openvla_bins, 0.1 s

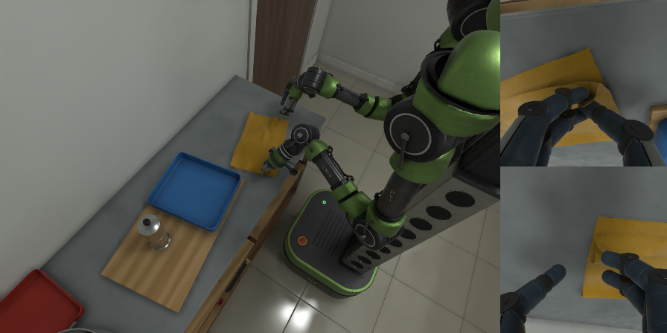R 143 -256 1236, -38 49 78, -1 84 -54, 38, tips 0 -28 146, 12 27 147, -12 27 147. L 69 -4 1107, -27 23 93, -70 62 -36, 0, tips 0 3 145, 12 -3 147, -12 1 146. Base. Camera 978, 4 -52 -85

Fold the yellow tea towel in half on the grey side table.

128 128 128 128 128 128 77 128 128 128 128 128 128 128 128 128 128 128 125 136 131 127 0 128 128 128 128 128 128 128 128 128 128 128 128
